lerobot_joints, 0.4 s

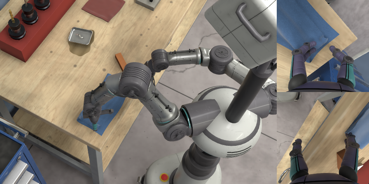R joints 81 -20 90 60 -98 -67 -10, 304 198 892, 5 37 -93, -1 93 37, 83, tips 0 -50 96, 8 49 97, -8 50 97. L joints 158 23 -57 121 14 -30 -82, 160 420 936, 0 0 -100, -98 17 0, 26, tips 0 19 96, 8 -18 97, -8 -18 97. Torso joints 313. Camera -440 510 2334, 43 -18 -88, -29 -96 5
{"right_j1.pos": 81.0, "right_j2.pos": -19.9, "right_j3.pos": 90.3, "right_j4.pos": 60.3, "right_j5.pos": -98.1, "right_j6.pos": -66.9, "right_j7.pos": -9.6, "right_grip.pos": 100, "right_thumb_x.pos": 0.0, "right_thumb_y.pos": -50.0, "right_thumb_z.pos": 96.0, "right_index_x.pos": 7.6, "right_index_y.pos": 49.3, "right_index_z.pos": 96.8, "right_middle_x.pos": -7.6, "right_middle_y.pos": 49.5, "right_middle_z.pos": 96.7, "left_j1.pos": 158.4, "left_j2.pos": 22.6, "left_j3.pos": -57.1, "left_j4.pos": 120.5, "left_j5.pos": 13.7, "left_j6.pos": -29.9, "left_j7.pos": -81.6, "left_grip.pos": 31, "left_thumb_x.pos": 0.0, "left_thumb_y.pos": 19.0, "left_thumb_z.pos": 96.0, "left_index_x.pos": 7.6, "left_index_y.pos": -18.2, "left_index_z.pos": 96.7, "left_middle_x.pos": -7.6, "left_middle_y.pos": -18.3, "left_middle_z.pos": 96.7, "t1.pos": 312.6}

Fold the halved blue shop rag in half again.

{"right_j1.pos": 80.9, "right_j2.pos": -20.3, "right_j3.pos": 90.0, "right_j4.pos": 59.7, "right_j5.pos": -98.2, "right_j6.pos": -67.2, "right_j7.pos": -9.9, "right_grip.pos": 88, "right_thumb_x.pos": 0.0, "right_thumb_y.pos": -49.8, "right_thumb_z.pos": 96.1, "right_index_x.pos": 7.6, "right_index_y.pos": 33.4, "right_index_z.pos": 101.0, "right_middle_x.pos": -7.6, "right_middle_y.pos": 49.0, "right_middle_z.pos": 96.9, "left_j1.pos": 161.9, "left_j2.pos": 26.6, "left_j3.pos": -56.1, "left_j4.pos": 121.4, "left_j5.pos": 2.1, "left_j6.pos": -27.1, "left_j7.pos": -95.7, "left_grip.pos": 31, "left_thumb_x.pos": 0.0, "left_thumb_y.pos": 19.1, "left_thumb_z.pos": 96.0, "left_index_x.pos": 7.6, "left_index_y.pos": -18.0, "left_index_z.pos": 96.7, "left_middle_x.pos": -7.6, "left_middle_y.pos": -18.3, "left_middle_z.pos": 96.8, "t1.pos": 312.4}
